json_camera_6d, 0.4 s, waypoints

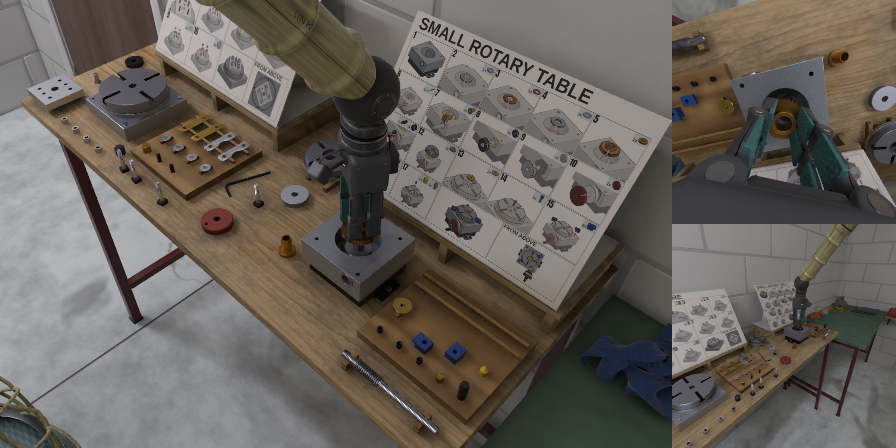R 37 -8 942, 0 70 72, -26 -69 67, 29. Base. Camera 1650, 0 -70 -71
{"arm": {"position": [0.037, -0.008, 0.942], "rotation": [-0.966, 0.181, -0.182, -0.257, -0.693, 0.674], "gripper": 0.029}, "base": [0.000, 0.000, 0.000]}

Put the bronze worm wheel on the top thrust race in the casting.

{"arm": {"position": [0.037, -0.007, 0.945], "rotation": [-0.967, 0.182, -0.180, -0.257, -0.692, 0.675], "gripper": 0.020}, "base": [0.000, 0.000, 0.000]}
